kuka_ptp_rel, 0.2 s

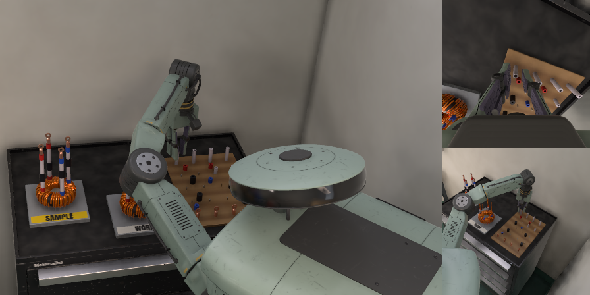R joints 8 113 88 63 -110 -102 -54, 677 -409 50, 0 0 -100, -34 -94 0, 22. Torso joints 619. Base. Camera -288 1022 1244, 41 -72 -56, -83 -56 10

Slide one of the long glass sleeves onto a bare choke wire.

PTP_REL {A1 -0.72, A2 -0.98, A3 0.32, A4 1.74, A5 0.47, A6 1.25, A7 -0.67}
